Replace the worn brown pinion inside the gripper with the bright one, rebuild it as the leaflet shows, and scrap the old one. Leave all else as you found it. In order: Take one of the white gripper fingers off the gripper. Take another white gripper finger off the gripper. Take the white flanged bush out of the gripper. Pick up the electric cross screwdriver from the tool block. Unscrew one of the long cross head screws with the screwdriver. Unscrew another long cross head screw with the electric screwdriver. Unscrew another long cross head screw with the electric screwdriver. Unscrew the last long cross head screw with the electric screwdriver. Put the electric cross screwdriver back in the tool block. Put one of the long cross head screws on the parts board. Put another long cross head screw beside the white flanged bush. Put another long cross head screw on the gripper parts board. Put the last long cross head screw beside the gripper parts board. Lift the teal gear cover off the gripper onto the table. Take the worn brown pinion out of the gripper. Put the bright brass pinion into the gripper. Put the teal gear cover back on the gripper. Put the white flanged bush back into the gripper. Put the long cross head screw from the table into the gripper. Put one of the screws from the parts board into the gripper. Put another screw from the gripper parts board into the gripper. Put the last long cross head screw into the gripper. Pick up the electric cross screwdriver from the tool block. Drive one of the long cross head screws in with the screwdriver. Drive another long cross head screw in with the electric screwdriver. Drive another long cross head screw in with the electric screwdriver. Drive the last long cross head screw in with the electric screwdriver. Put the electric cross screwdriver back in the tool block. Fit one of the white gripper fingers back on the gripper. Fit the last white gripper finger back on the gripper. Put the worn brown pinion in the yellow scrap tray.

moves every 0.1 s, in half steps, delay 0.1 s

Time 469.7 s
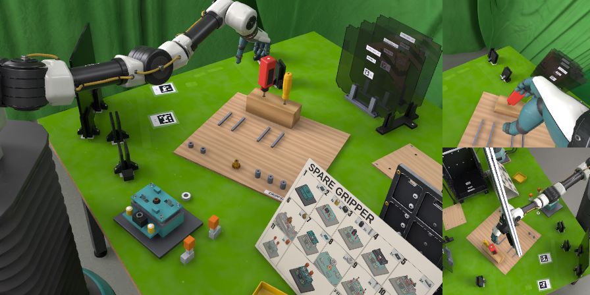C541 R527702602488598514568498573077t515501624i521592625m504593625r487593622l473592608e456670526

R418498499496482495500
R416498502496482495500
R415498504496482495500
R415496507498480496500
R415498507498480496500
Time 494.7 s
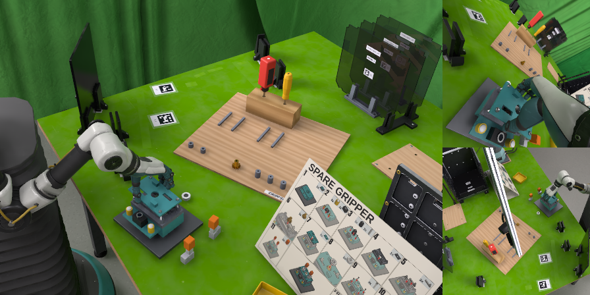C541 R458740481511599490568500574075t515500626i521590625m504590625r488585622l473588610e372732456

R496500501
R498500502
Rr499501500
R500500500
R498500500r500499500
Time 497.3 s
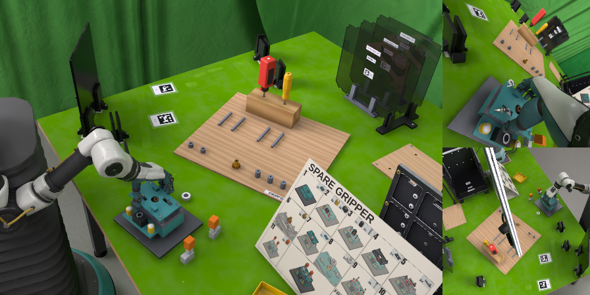C541 R458745481511599490568500574075t515500626i521590625m505590625r487585622l473588610e370732455

R500502500
R498504500
R498506500
R498496502
hold
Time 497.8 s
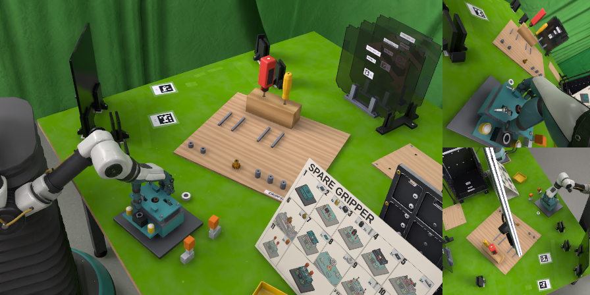C541 R458745481512599491568499574075t516500626i521590625m505590625r487585621l473588610e369732455

hold
hold
hold
hold
R498496500
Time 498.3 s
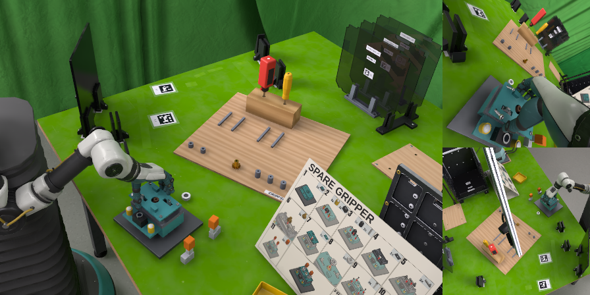C541 R458745481511599490568500574075t515500626i521590625m505590625r487585621l473588610e369732455

R498494500
R498492500
R498492502502500502500
R500490502
R500488502
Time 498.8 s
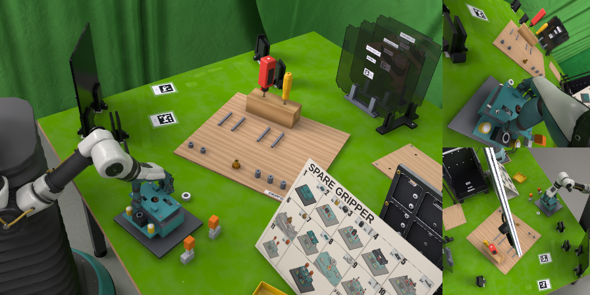C541 R458744481510599491567500574075t515500626i521590625m505590625r487585622l473588610e370732454

hold
R499490504
hold
R498490502
R496492501502500502500
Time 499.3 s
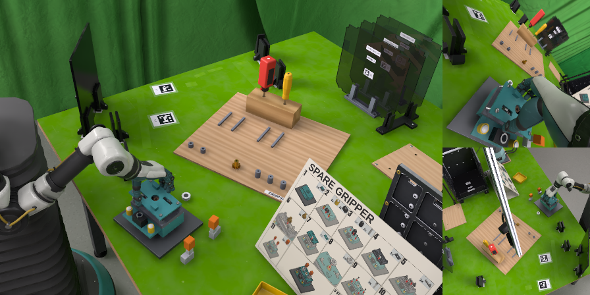C541 R458743481510599491568500574075t516500626i521590625m505590625r487585622l473588610e371732454

R498492500
hold
hold
hold
hold
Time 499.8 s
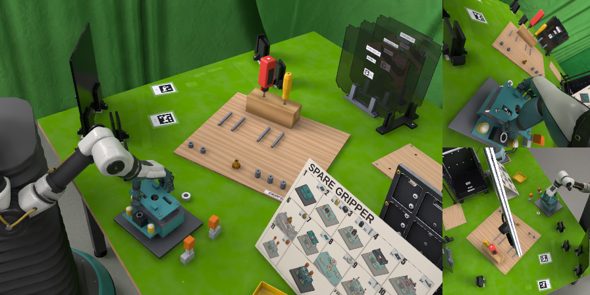C541 R458742481509599492567500574075t516500626i521590625m505590625r487585622l473588610e372732453

hold
R498494502
R498492502
R500490502
R500488502
R500488502
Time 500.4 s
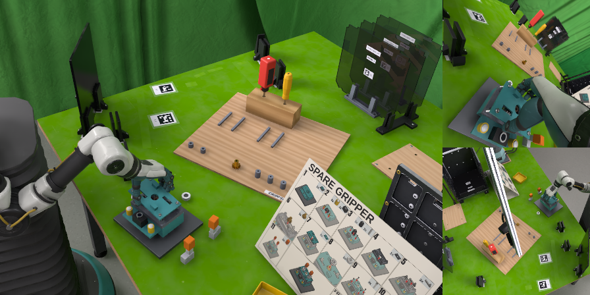C541 R458741481509599492568500574075t516500626i521590625m505590625r487585622l473588610e372732453

R500490502502500502500
R500492500
R498492500
R498490500
R500490502
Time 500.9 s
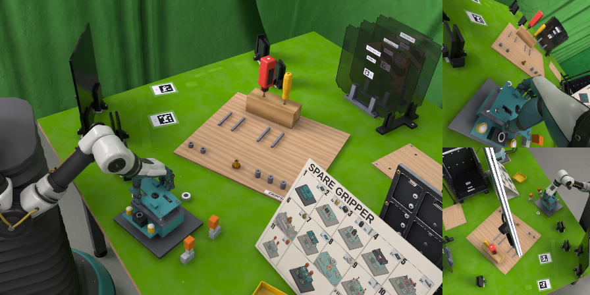C541 R458740481508599493567500574075t516500626i521590625m505590625r487585622l473588610e374732452

R500492502
hold
hold
hold
R498496500502500500500
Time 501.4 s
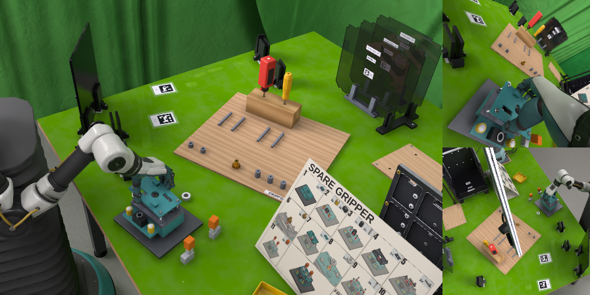C541 R459739481508599493568500574075t516500626i521590625m505590625r487585622l473588610e375732452

hold
R498498500504498501500
R500498502504498499500
R500498502504498499500
R500498502504498499500
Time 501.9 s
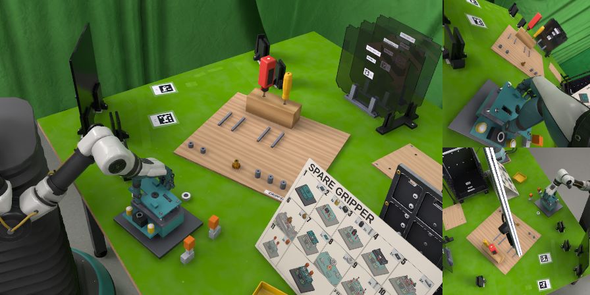C541 R459739481507600496567498574075t516500626i521590625m505590625r487585622l473588610e375731449

hold
R500498500502498498500
hold
hold
hold
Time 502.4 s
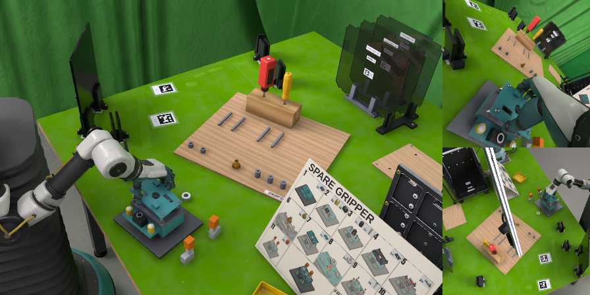C541 R459740481508600498566496575075t516500626i521590625m505590625r487585622l473588610e374731445

hold
R499498504
hold
R499498504
R500498502
R500498502
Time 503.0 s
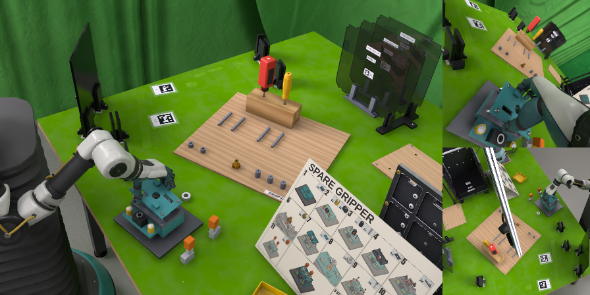C541 R459740481508600498566496575075t516500626i521590625m505590625r487585622l473588610e374731446

hold
hold
hold
R498498502
R498500502
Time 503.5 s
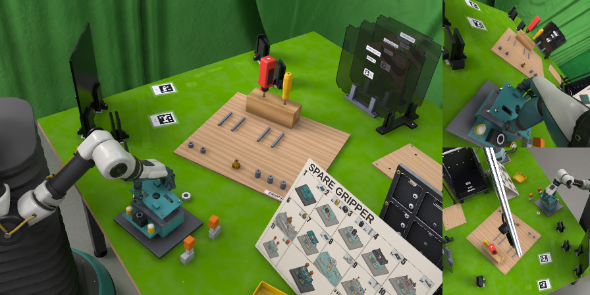C541 R459740481508600498566496575075t516500626i521590625m505590625r487585622l473588610e374731446

hold
R500500502
R500500500
hold
hold
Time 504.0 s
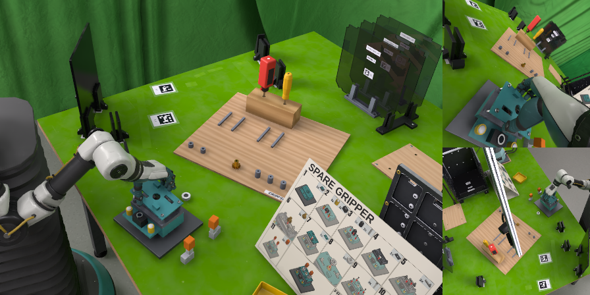C541 R459741481508600498566496575075t516500626i521590625m505590625r487585622l473588610e374731445

hold
hold
hold
hold
R499496504
hold
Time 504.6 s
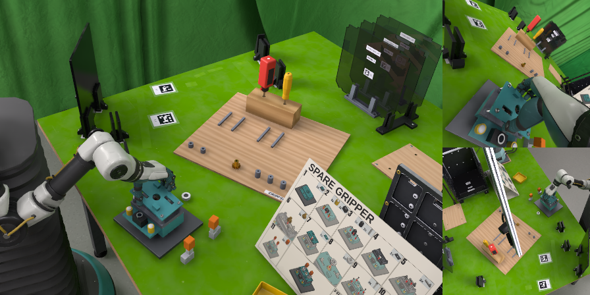C541 R459741481508600498566496575075t516500626i521590625m505590625r487585622l473588610e374731445

hold
R500498500t499516501m499493499r500501500
hold
R498500500
hold
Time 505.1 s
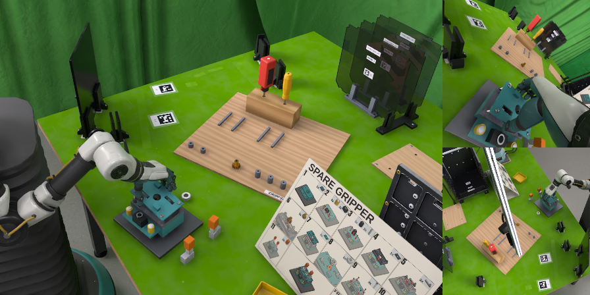C541 R460741481508600498566496575075t515500626i521590625m504590625r487585622l473588610e374731445

hold
R500496502t499518500i500489500m500492499r500497500
Rt500516500i500488500m501495501
hold
Rt500517500i500487500m501494500r500497500
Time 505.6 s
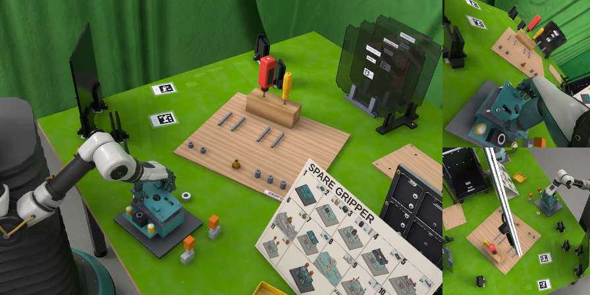C541 R459742481508600498566496575070t515503626i521588626m504586624r487583622l473588610e374731445

hold
hold
Rm500509501r500509500l501505498
hold
Rr500509500l500505498
Rm500509500r500509499l499504498
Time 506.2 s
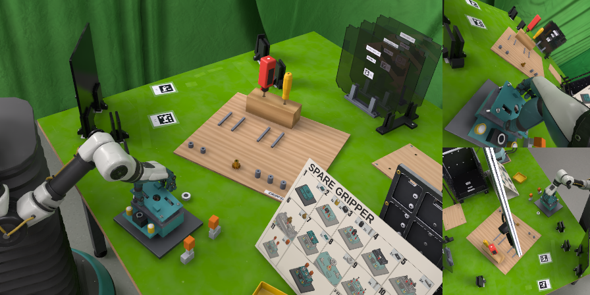C541 R459742480509600498566496575073t515504626i522588626m504593626r487589622l474590609e374731445

Rm500506499
Rm500502499r500506500
Rt500516500
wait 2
R500496502501500504500
R500496500505500507500
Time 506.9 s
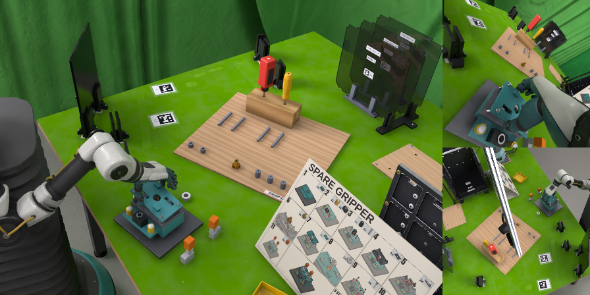C541 R460742481508600498566496575075t515504626i522589626m504598625r487598622l474591609e374731445

R502496500509498509500
R502498500510498514500
R502498500510498514500
R502496500510498514500
R502496502510498514500
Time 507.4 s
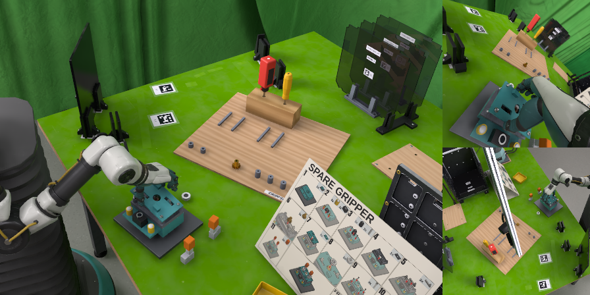C541 R460742480499600505566497575075t515504626i522589626m504598625r487598622l474591609e378729437

R502496502510500514500
R502498500512500514500
R502498500512498514500
R500498500510498516500
R500496502510498514500
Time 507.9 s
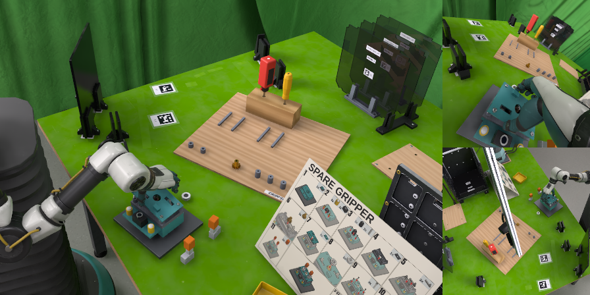C541 R460742480486598514566498576075t515504626i521589626m504598625r487598622l474591608e383725429

R502498502510498514500
R502498500512500514500
R502498500512500514500
R502498498510498514500
R502498500509498511500
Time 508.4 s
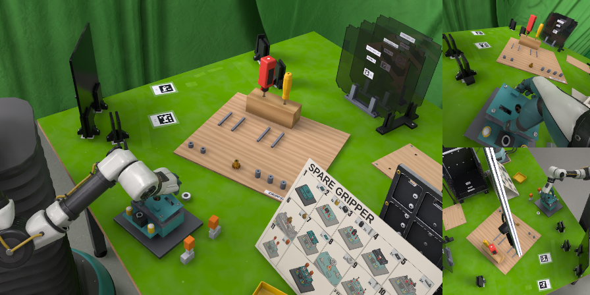C541 R460742480474594523565499576075t515503626i521589626m504598625r487598622l474591608e387722423

R500498500507500507500
R498496500503500505500
R498496500
R500496502
hold
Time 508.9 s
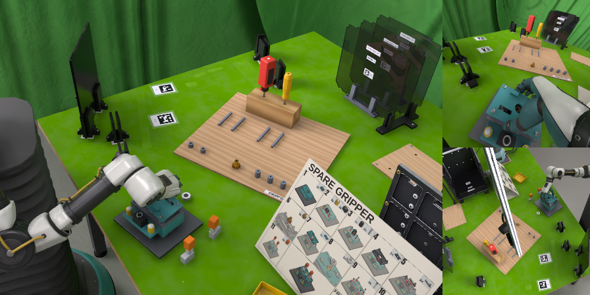C541 R460742480468591528565500576075t515504626i521589626m504598625r487598622l474591608e389720420

hold
hold
Rt500494499i500501500m500494501r500495500l499494501
Rl499494501
Rm500495500r500495500l499496500
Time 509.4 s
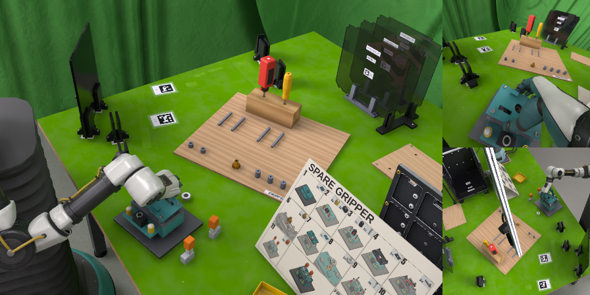C541 R460742480468591528565500576076t515501625i521589626m504595626r487595622l473587610e389720421

Ri500501500m500496500r500495500l499501499
Rm500496500r500495500l499503498
Rt500499500m500495500r500495500l499505498
Ri500501500m500495500r500495500l499508498
R498498502m500495500r500495500
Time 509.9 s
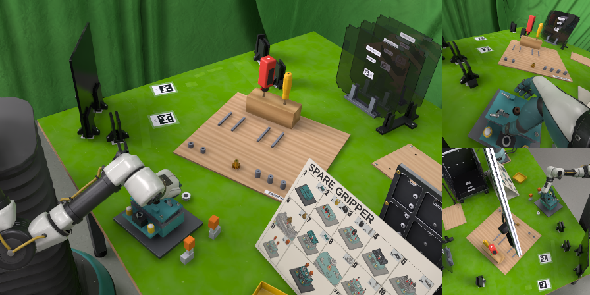C541 R460742480468591528565500576077t515497625i521590626m504588626r487588622l474583611e389720421

Ri500501500m500495500r500495500
Rt500499500i499501500m500495500r500495500
Rm500495500r500495500
Ri500501500m500494500r500495500
Ri500502500m500494500r500495500
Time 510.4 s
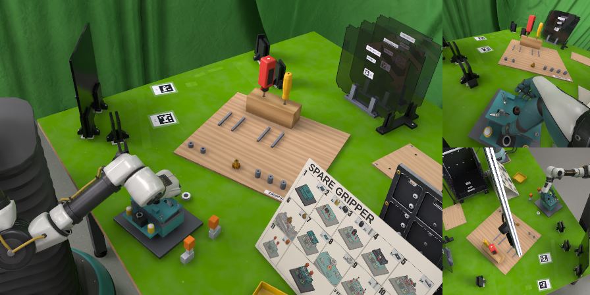C541 R460742480468591527565500576075t515496625i521592626m504580626r487580622l473590609e389720421

Rm500494500r500495500
Rm500494500r500495500
Ri500502500m500494500r500495500
Rm500494500r500495500
Rm500494500r500495500
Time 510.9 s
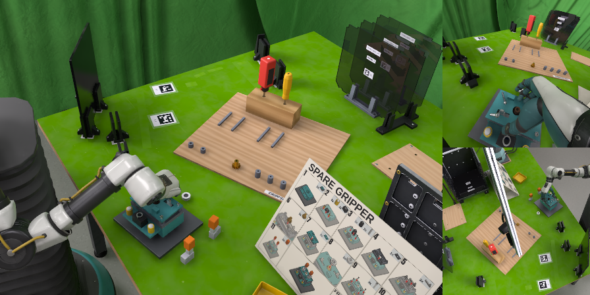C541 R460742480468591528565500576072t515496625i521595626m504570626r488572622l473590609e389720421

Ri500502500m500494500r500495500
Rm500494500r500495500
Rm500494500r500495500
Ri500501500m500494500r500495500
Rm500494500r500495500
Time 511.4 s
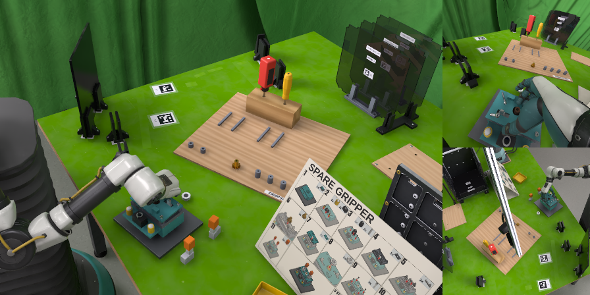C541 R460742480468591528565500576069t515496625i521597626m504561626r488564622l472590609e389720421

Ri500501500m500494500r500495500
Ri500501500m500494500r500495500
Rt500502500i500499500m500498499r500501500
Rt501516502i500492501m500496497r500513500
Rt501530501i500485502m500493496l500499500
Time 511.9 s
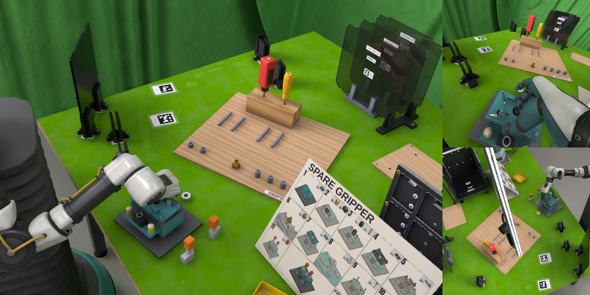C541 R460742480468591528565500576064t515497625i521597626m504555626r488560622l472590609e389720421

Rt502535498i499483501m500491495
Rl500498501
Rt501522492i500481496m501486497r500491500l500498501
Rr500484500
Ri500489496m501487496l501500500
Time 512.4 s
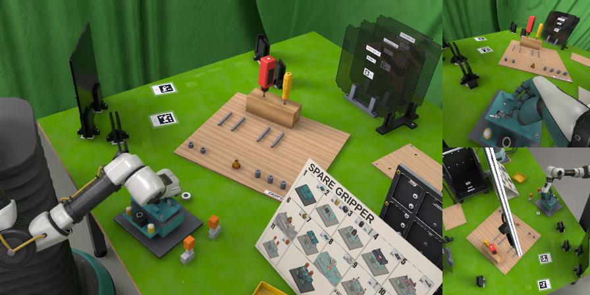C541 R460742481468591528565499576006t517539621i520571625m504549625r488567622l472588610e389720421

Rl500501500
Ri500499500
hold
Rt500509497i500492499m498496496r500497500
Rt500509496i500491498m498498497r500495500
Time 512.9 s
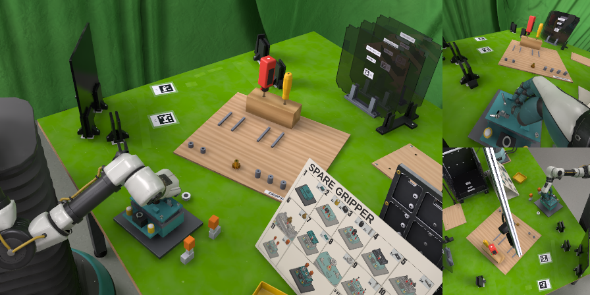C541 R460742480468591528565500576000t518544618i521565623m507543624r488556622l472588610e389720421

Rm499494497r500492500
Rt500504498
Rt500503499i500496499m500497497r501495497
hold
Rt500503499i500496499m501500498
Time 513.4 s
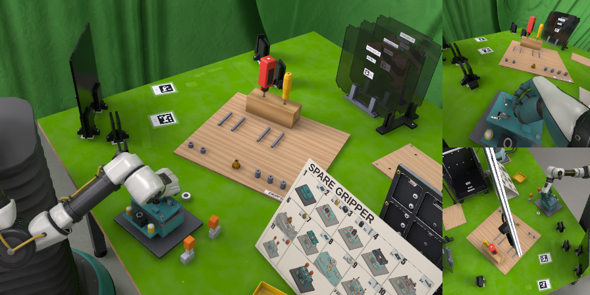C541 R460742481468590528565499576000t517551616i521558622m504542622r488549621l472588610e389720421

Ri500496499
hold
Rt500501500i499497499r500498499
Rt499496502i499500500m499500500l500502499
Rt499492504i500502501m499502501r500499500
Rt499490504i500503501
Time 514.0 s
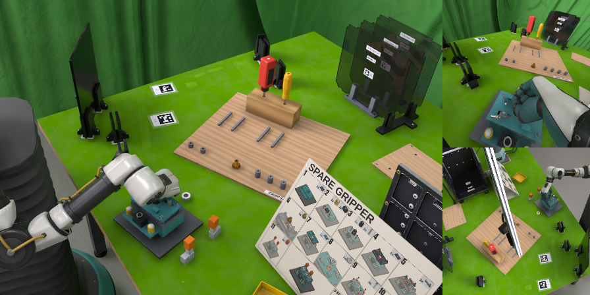C541 R460742481468590528565500576000t518551616i520558623m505544622r487550621l472588610e389720421

Rt499490504i500504501m500503502
Rt499494502m500502501
Rt499498501i500501500
Rt499500500i500499500
hold
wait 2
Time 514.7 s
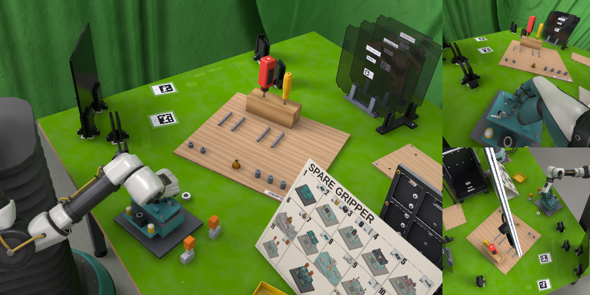C541 R460742481468590528565500576000t517542620i520561624m505544622r487551622l472587610e389720420

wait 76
R502496498t499498501i500501500m500503501r500499499
R502492498t499492502i500504501m500509502r500508501l500498500
R502486498t498484504i501508501m499520503r500512501l502487500
R500478500t498482504i501509502m499525504r500518500l502487500
R499476504t499488502m500518501l500491499
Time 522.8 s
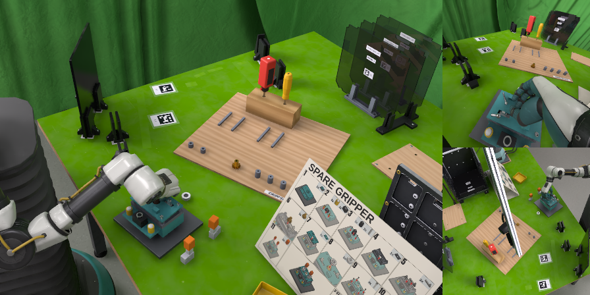C541 R460741480468591528565500576010t516535622i521565625m504554624r487558622l472583611e389720420

R497476504i500503500r500509499l499498499
R497476504t500498500m500502499l499499499
R498474502
R498476502
R498478502
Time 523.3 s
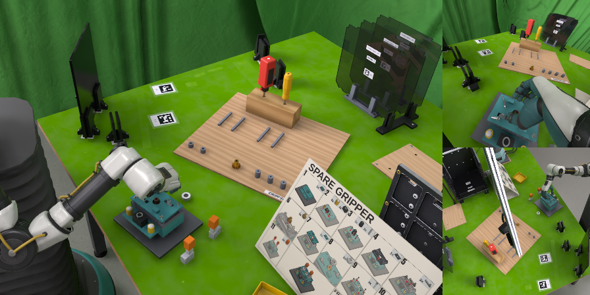C541 R460735480468591528565500576034t515522624i521571625m504571625r487572621l472574609e391718419

R498484502
R497486504
hold
hold
hold
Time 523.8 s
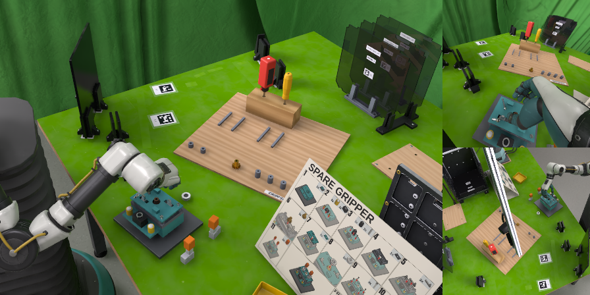C541 R460732481468591527565500576035t515522624i521571625m504571625r487572621l472574609e392717418

hold
Rt500497501i499505502m500496498r500499500
Rt500486502i498516503m501483487r501489495l501494499
Rt500475501i496524501m501474469r502471475l505478490
Rt500471498i495527497m502477460r502469455l507468472
Rt500479497m501490468r502483458l505473459
Ri498509497m501500483r501496474l501488464
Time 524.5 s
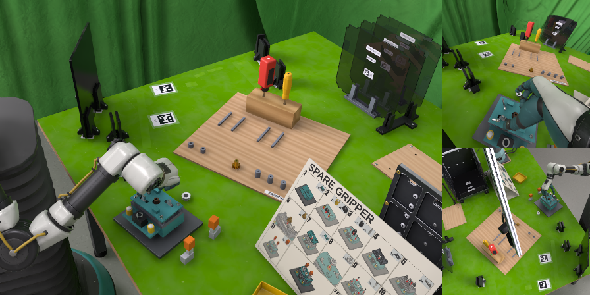C541 R460732481468591528565500576058t515499626i517597627m505545595r489543596l477550597e392717418

Rm500499493l500498479
Rm500500495
Rr500501496l501501497 B500501501
B496507507
B489518517
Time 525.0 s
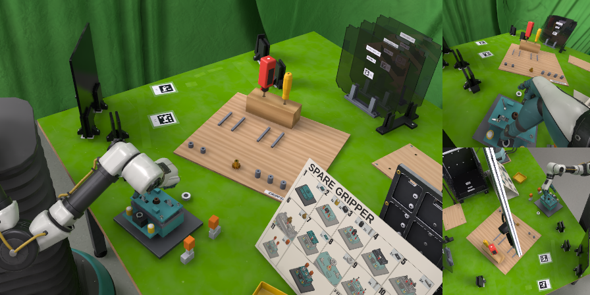C541 R460732481468591528565500576071t515488623i515604624m506544575r490539569l479539560e392717418

B484527525
R489492508498500498500 B482531528
B485526523
R503500496 B491515514
hold
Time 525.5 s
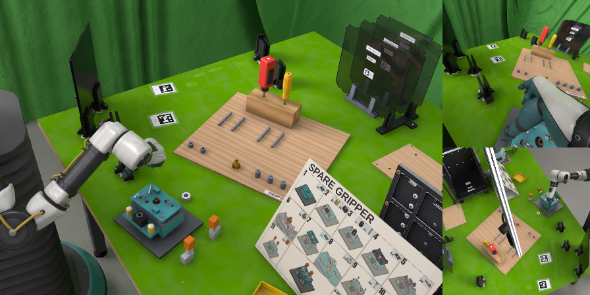C541 R447731501467591524558500581071t515488623i515604624m506544574r490540567l479539560e387718432

hold
hold
hold
hold
hold
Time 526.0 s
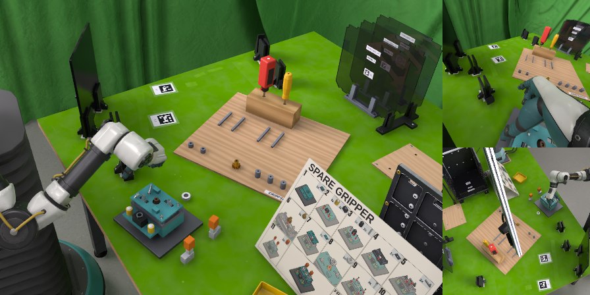C541 R449732500466591524558500582071t515488623i515604624m506544574r490540567l479539560e387717432

hold
hold
hold
hold
hold
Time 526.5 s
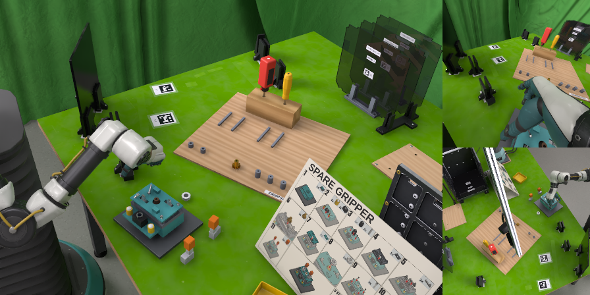C541 R448732501466591524558500582071t515488623i515604624m506544574r490540567l479539560e386717432

hold
hold
hold
hold
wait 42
R500496490504496499500t501515501i500489501
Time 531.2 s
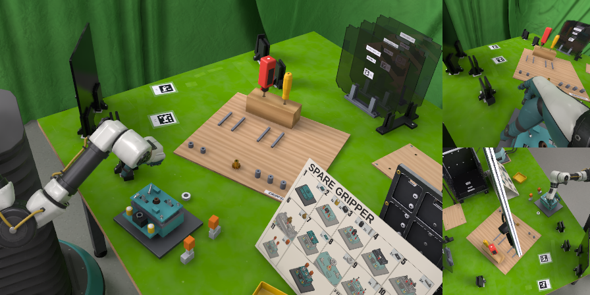C541 R448732501466591524558500582071t515488623i515604624m506544574r490540567l479539560e386717432

R501494478509492498500t501516501i500488501
R501494459513486497500t500514501i500487501
R501494451517482498500t500512500i500489500
R506494446519482498500t500514500i500488500
R510494449521482497500t500513500i500490500
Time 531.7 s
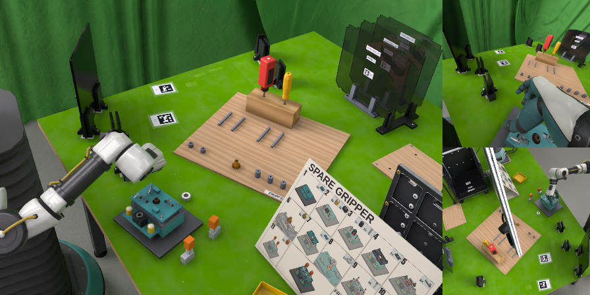C541 R449731493465589530549490587042t515508625i515586626m506544574r490540567l479539560e388708419

R509502451521482497500t500511500i500489500
R511510451519482498500t500509500i500488500
R509514451519484498500t500508500i500489500
R509514453517484498500t500507498i500490498m500500499r500500499l500500499
R507512461515486497500t500502500i500497500m501500500l500499500
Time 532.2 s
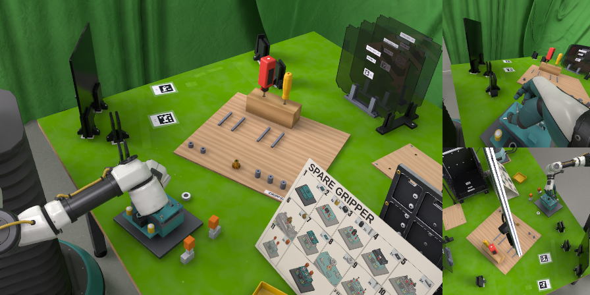C541 R452733480461583539535474590018t515524625i515569626m506544574r490540567l479539560e390697410

R504508474511490498500t500509498i501489497m500500499r500500499l500500499
R501502488504494499500t502521494i503478493m500500497r500500497l500500498
R499498498t500503499i500497499m499500500r500501500l500501500
Rt499492502i498511503m500500502r500500501l500500501
R498498501500500500500m500500502
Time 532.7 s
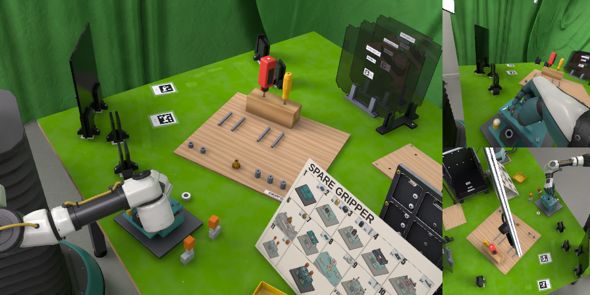C541 R453735475460581542529468590000t516536621i517555622m506544573r490540565l479539558e392697411

Ri499508502m500500501
hold
R498498501t500501500i500499500
R495500503
R493502504
R493504504
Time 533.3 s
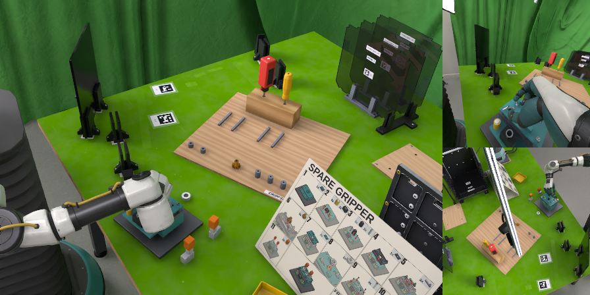C541 R452736475460581542529468590012t515528624i515566625m506544574r490540566l478539559e392697411

R492506506
R494506509
R494506509
R494506507
R493506504
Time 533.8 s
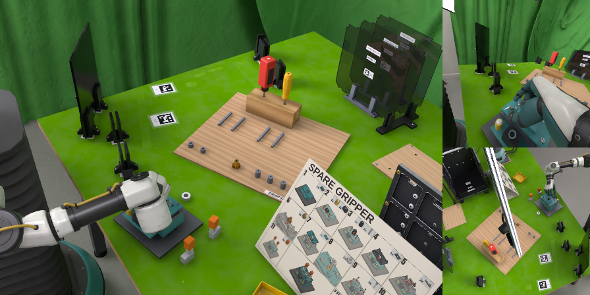C541 R451738477460581542529468590012t515528624i515565625m506544574r490540566l478539559e391699411

R493508504
R493508504
R493506504
hold
hold
